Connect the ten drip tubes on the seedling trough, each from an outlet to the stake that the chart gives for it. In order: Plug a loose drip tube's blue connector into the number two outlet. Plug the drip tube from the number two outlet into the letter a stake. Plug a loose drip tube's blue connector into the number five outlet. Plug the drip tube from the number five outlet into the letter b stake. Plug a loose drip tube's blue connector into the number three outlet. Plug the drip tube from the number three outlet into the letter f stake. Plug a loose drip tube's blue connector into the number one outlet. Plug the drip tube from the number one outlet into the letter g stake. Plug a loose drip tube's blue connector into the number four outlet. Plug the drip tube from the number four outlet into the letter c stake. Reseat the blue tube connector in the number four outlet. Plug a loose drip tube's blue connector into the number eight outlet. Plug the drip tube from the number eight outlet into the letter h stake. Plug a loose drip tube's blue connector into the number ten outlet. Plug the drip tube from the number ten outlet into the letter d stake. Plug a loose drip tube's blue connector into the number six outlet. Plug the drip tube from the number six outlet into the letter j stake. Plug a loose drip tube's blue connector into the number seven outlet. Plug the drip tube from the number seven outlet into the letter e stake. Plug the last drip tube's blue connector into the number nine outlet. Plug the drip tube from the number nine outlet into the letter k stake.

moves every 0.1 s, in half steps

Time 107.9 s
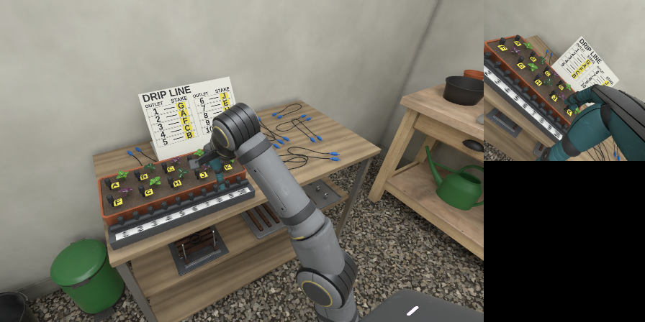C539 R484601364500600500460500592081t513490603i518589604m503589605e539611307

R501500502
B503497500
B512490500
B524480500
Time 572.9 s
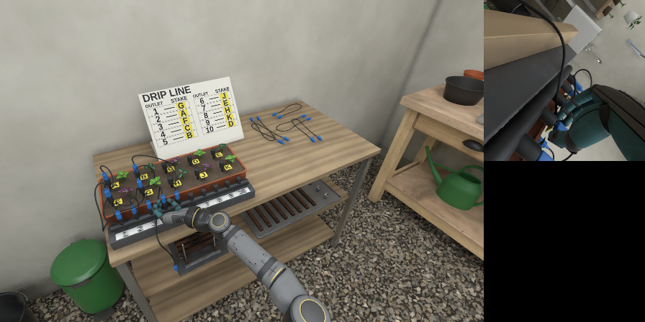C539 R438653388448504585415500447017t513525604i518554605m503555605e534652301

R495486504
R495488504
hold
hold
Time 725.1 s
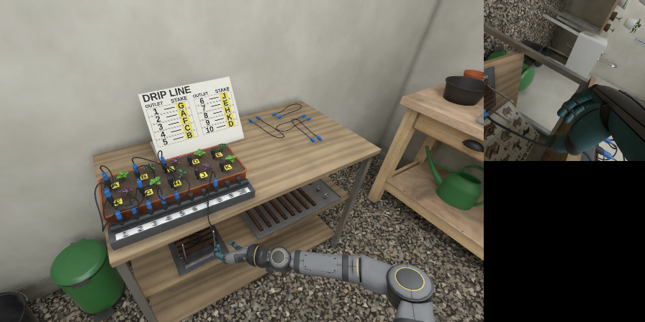C539 R486693374455537581412500452030t513518605i518560605m504561605e596648317

R500516500e500518500
R500536500e502538499
R500556500e500558500
R500568500e500568500
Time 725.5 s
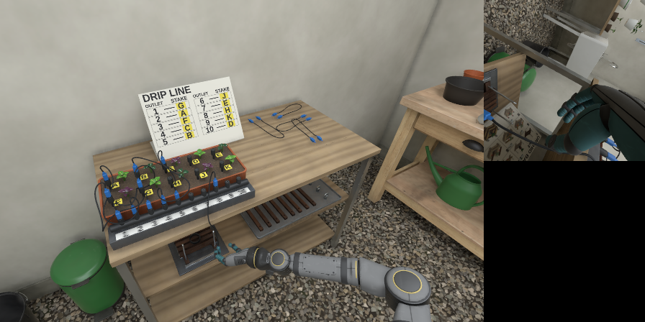C539 R486697374455537581412500452030t513518605i518560605m504561605e596652317

R500570500e500570500
R500566500e500566500
R500556500e499558498
R502536499
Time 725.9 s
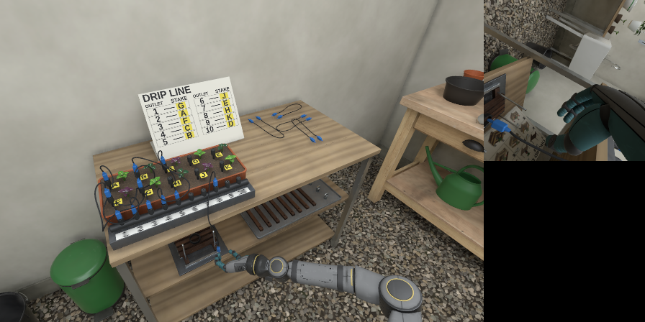C539 R486708374455537581412500452030t513518605i518560605m504561605e596663317

hold
hold
R500502500
hold
hold
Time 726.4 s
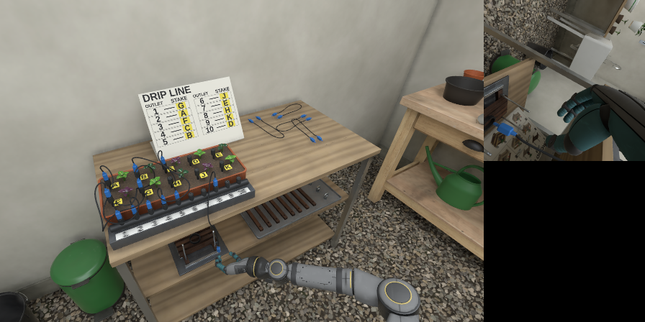C539 R486710374455537581412500452030t513518605i518560605m504561605e596665317

hold
R496504501501504498500i500501500m500501500
R493510504501510498500t500499500i500502500
R485518506503520495500m500501500
R480526510505526494500t500498500i500502500m500502500
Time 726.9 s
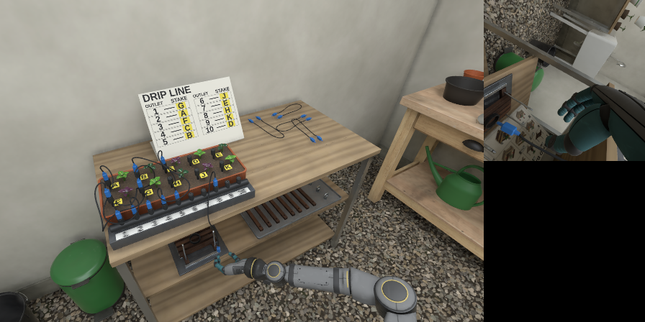C539 R485712375460537584410501457032t513517605i518562605m504562605e594664318

R474530512506534492500
R470536513508538491500t500498500i500502500m500502500
R470536513507542490500
R469538515507542490500t500498500i500502500m500502500
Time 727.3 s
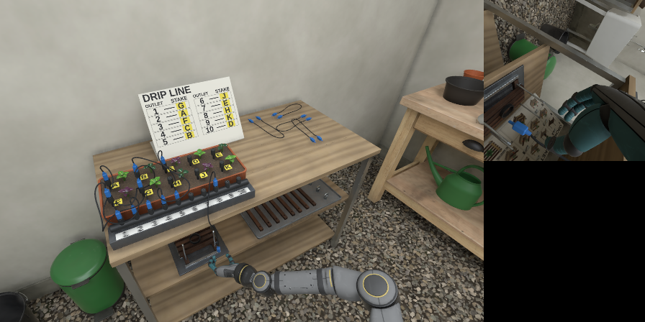C539 R481716377476536590404506472036t512515605i518564605m504564605e584661321

R470538519509542489500t500498500
R473540522509542489500e400504506
R479542533508534491500
R488542543505524494500
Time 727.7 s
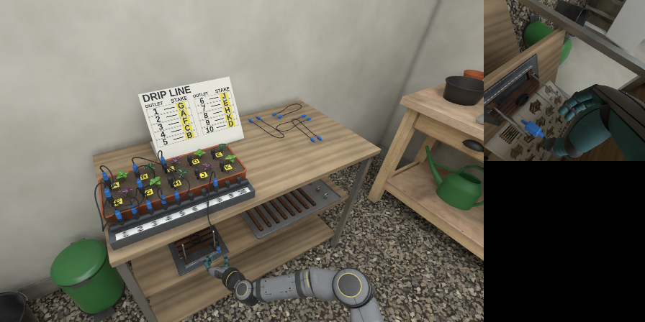C539 R478723381499532595401512495039t512514605i518565605m504565605e570661322

R495538545
R501530539
R501520525
hold
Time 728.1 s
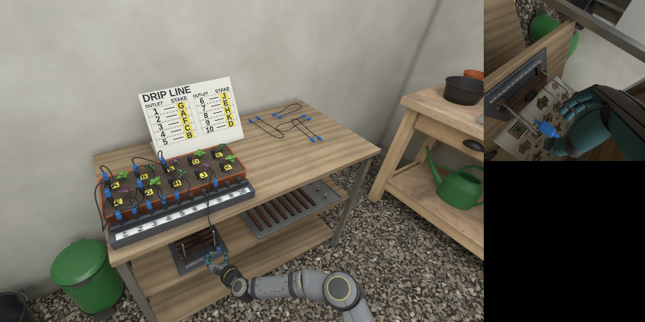C539 R477728387503532595401513499039t512514605i518565605m504565605e565665322

R502504506
hold
hold
hold
R499500504501504502500t500503500i499497500m500497500
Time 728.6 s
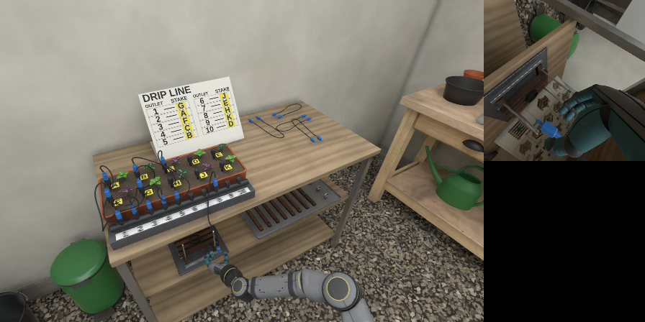C539 R477728387503532595401513499039t512514605i518565605m504565605e565665322

R496502507503510503500t501504499i499498500m500499500
R492504515504514505500t501510499i499495500m500497500
R492508521504516507500t500504500i500496500m500496500
R493508527504512505500t500503500i500495500m500495500
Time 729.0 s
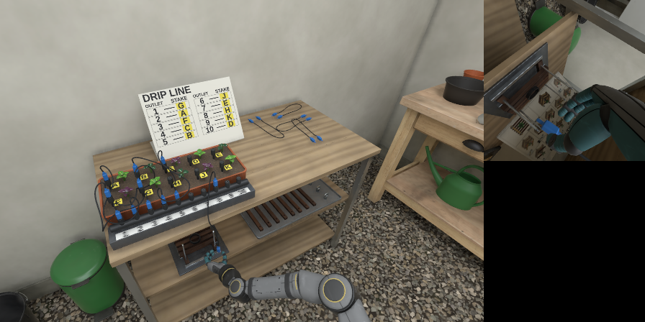C539 R477728389508530595401511504028t513520604i517561605m504562605e562667322

R498510528t500499500i500499500m500499500
R500508523t500507498i500495499m500498499
R501506518t499500500i500499500m500498500
Rt500503500i500497500m500498500
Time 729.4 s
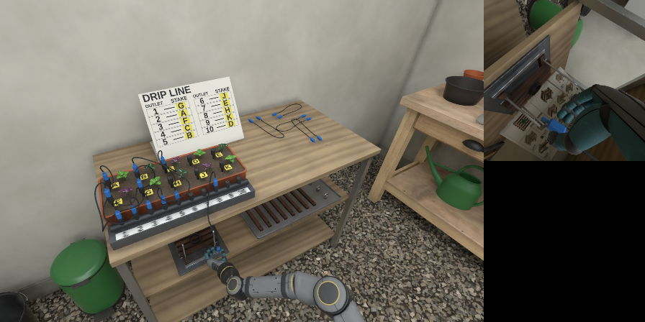C539 R477730393510530595401509508022t513523603i517557605m504559605e560670321

Rt501507499i500495499m500497500
Rt500498500i500501500m500500501
Rt500496501
Rm500501500
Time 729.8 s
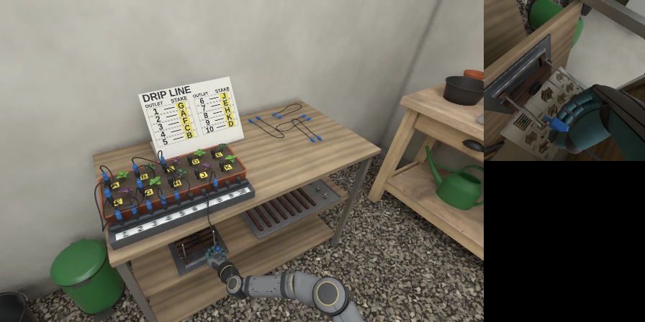C539 R476730393510530595401509508021t513523604i517556605m504558606e559670321

hold
Rt500502500i500498500m500496499
Rt500506500i500496500m500495500
hold
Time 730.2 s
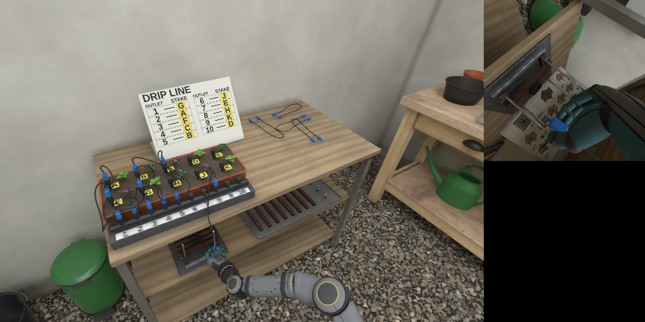C539 R476730393510530595401509508018t513524605i517555605m504554605e559670321

Rt500505500i500496500m500496500
Rt500504500i500496500m500495500
Rt500504500i500496500m500495500
Rt500505500i500496500m500495500
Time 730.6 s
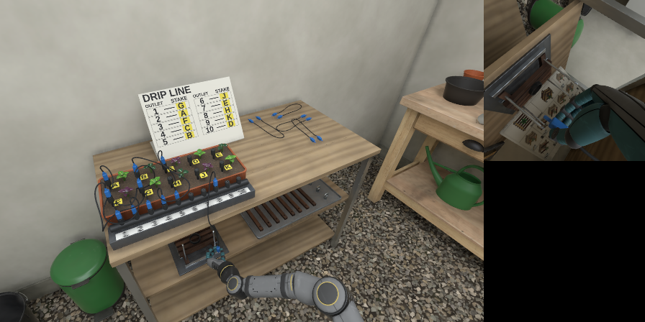C539 R476730393510530595401509508010t513527605i517551605m504550606e559670321

Rt500502500i501500500m500499500
Rt500508497i500497498m500498498
Rt501514494i500493497m500496497
Rt501517493i499490496m500495497
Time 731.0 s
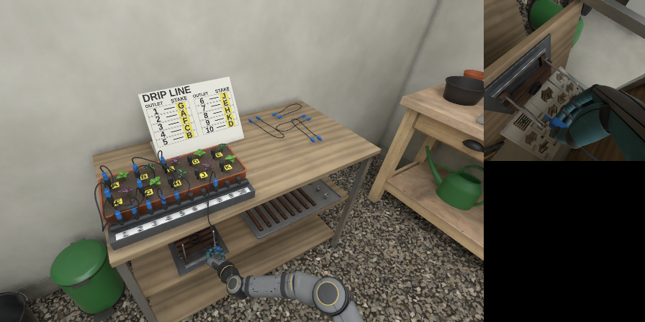C539 R476730393510530595401509508008t513530604i518551605m503550605e559670321

Rt501515494
Rt501514495m500494498
hold
hold
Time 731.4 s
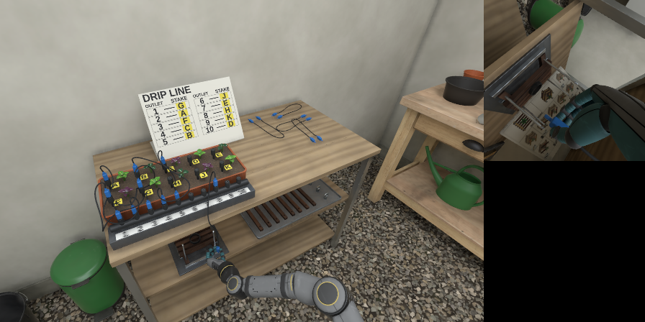C539 R476730393510530595401509508008t513530604i517551605m503550605e559670321

R505488488501496502500
R509476472501490502500e533482507
R513456452501482504500
R517438439501476504500
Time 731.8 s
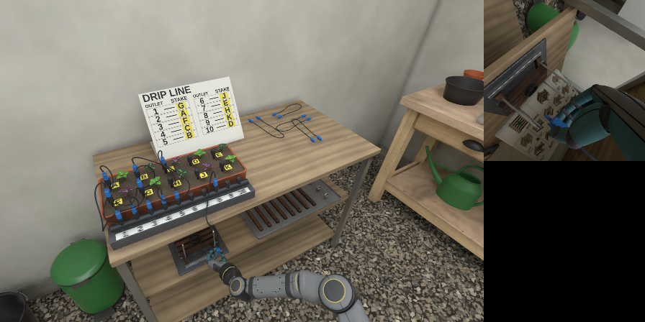C539 R477727389505529595400508502008t513530604i517551605m503550605e563668322

R516410439504470505500e577430500
R511390447504468505500e577424494
R505374461504466505500
R501364475504466505500
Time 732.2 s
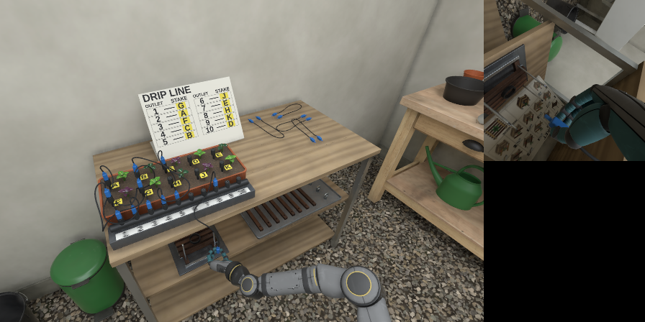C539 R478711381489528595401506486008t513530604i517551605m503550605e574657321

R497358484504466505500e556424477
R495356489504466505500
R492356488502466506500
R491356484502466506500
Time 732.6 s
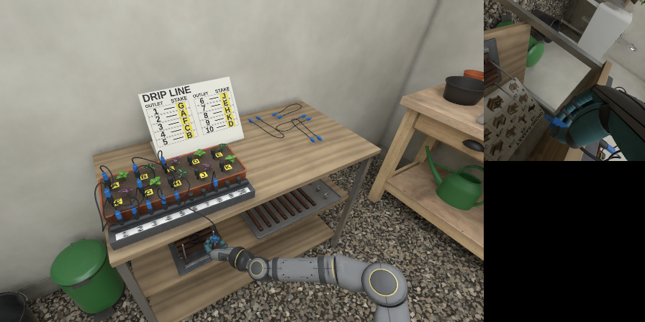C539 R477689379471526592405503470008t513530604i517551605m503550605e582646318

R491356484502466506500
R492358486504466505500
R492360494503472503500
R494360500503478503500
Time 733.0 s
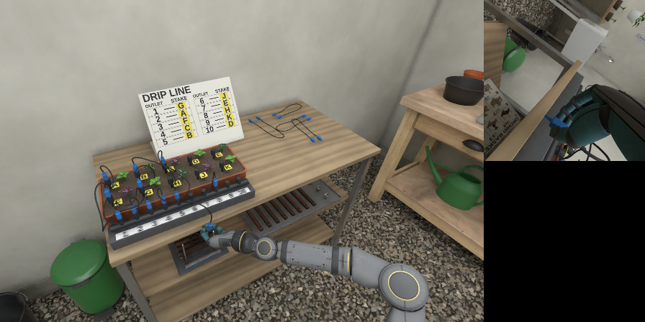C539 R475668377456524587411502454008t513530604i517551605m503550605e587639314

R493358506
R495356510501492502500
R496356514
R496356516t500514495m501494497e465436465
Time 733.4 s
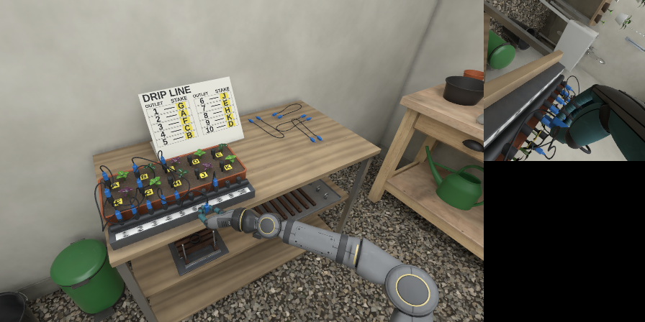C539 R474647378452523584413501450008t513530604i517551605m503550605e585631310

R496356516
R494356516
R494362514
R494374514
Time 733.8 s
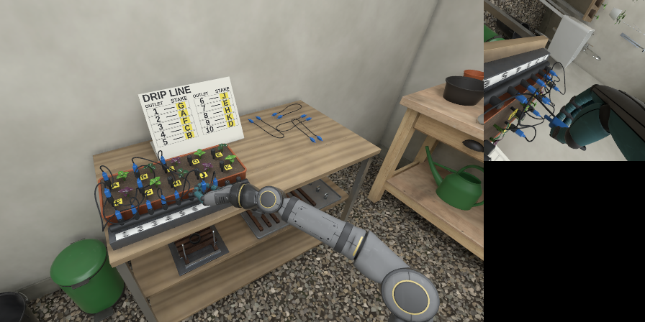C539 R473628381452524584413501450008t513530604i517551605m504550605e578622305

R495396512
R496418507
R497448505
hold
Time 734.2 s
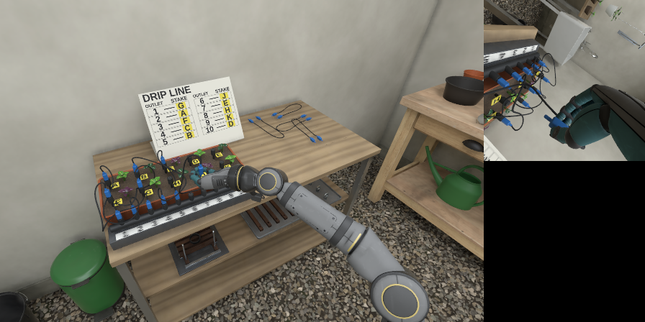C539 R472614382452523584413501450008t513530604i517551605m504550605e571620303

R501488502
hold
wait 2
R501496502
R501482502e500484500
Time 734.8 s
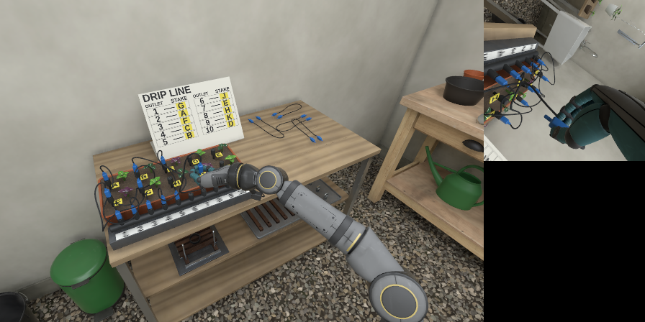C539 R472613382452523584413501450008t513530604i517551605m504550605e571620303

R501464502e500466500
R502444499e500448500
R502432499e496440499
R502430499e496440499
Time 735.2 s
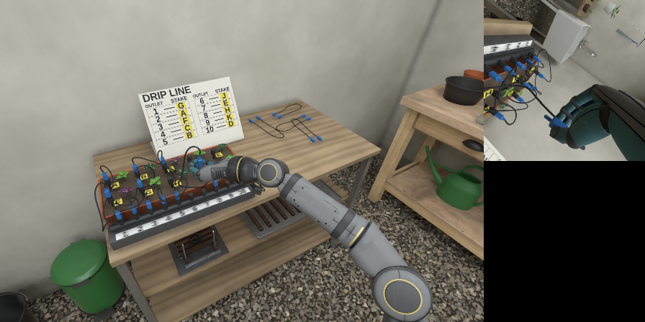C539 R472607382452523584413501450008t513530604i517551605m504550605e570614303

R500434500e496440499
R501446502e502442501
R501464502e507452502
hold
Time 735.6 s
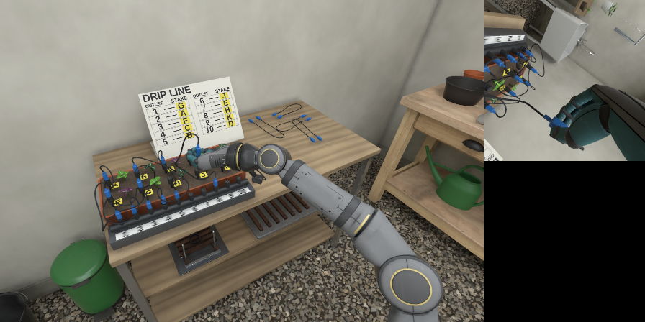C539 R472598382452523584413501450008t513530604i517551605m504550605e570605303

hold
hold
hold
hold
hold
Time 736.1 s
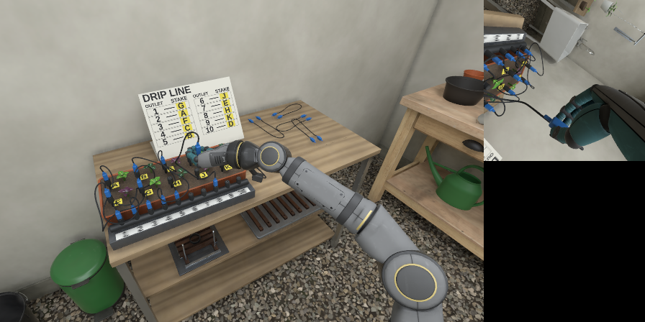C539 R472597382452523584413501450008t513530604i517551605m504550605e571603303

B505504500
B516511500
B529520500
B539528500
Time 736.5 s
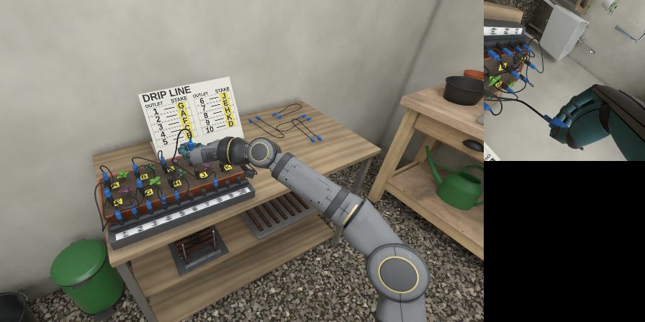C539 R465597387452523584413501450008t513530604i517551605m504550605e565603307

B547534500
B552538500
B554538500
B552537500
